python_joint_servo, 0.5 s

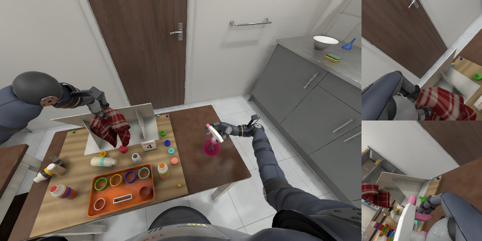R joints 18 20 6 62 98 -94 -6, 482 -204 135, -47 88 -10, 88 45 -12, 59, tips 15 10 125, 23 80 125, 6 89 125, -10 40 60, -21 40 54. L joints 57 63 -45 128 59 -87 49, 486 248 332, 0 0 -100, -100 10 0, 0, tips 17 -37 124, 23 -52 126, 4 -49 126, -13 -47 122, -27 -49 110. Torso joints 745. Base. Camera 126 -7 701, 63 -6 -77, -9 -100 0
right.servo_j([0.317, 0.356, 0.103, 1.075, 1.716, -1.644, -0.098])
right.gripper.move(0.059)
right.move_thumb(0.015, 0.010, 0.125)
right.move_index(0.023, 0.080, 0.125)
right.move_middle(0.006, 0.089, 0.125)
right.move_ring(-0.010, 0.040, 0.060)
right.move_little(-0.021, 0.040, 0.054)
left.servo_j([0.999, 1.092, -0.786, 2.229, 1.023, -1.516, 0.850])
left.gripper.move(0.000)
left.move_thumb(0.017, -0.037, 0.124)
left.move_index(0.023, -0.052, 0.126)
left.move_middle(0.004, -0.049, 0.126)
left.move_ring(-0.013, -0.047, 0.122)
left.move_little(-0.027, -0.049, 0.110)
torso.move(0.745)
base.move(0.000, 0.000, 0.000)

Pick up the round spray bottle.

right.servo_j([0.304, 0.366, 0.106, 1.139, 1.716, -1.640, -0.029])
right.gripper.move(0.043)
right.move_thumb(0.015, 0.020, 0.124)
right.move_index(0.023, 0.074, 0.125)
right.move_middle(0.006, 0.087, 0.125)
right.move_ring(-0.010, 0.042, 0.057)
right.move_little(-0.021, 0.042, 0.051)
left.servo_j([0.999, 1.093, -0.785, 2.231, 1.024, -1.516, 0.850])
left.move_thumb(0.017, -0.059, 0.115)
left.move_index(0.020, -0.037, 0.120)
left.move_middle(0.005, -0.041, 0.122)
left.move_little(-0.027, -0.050, 0.110)
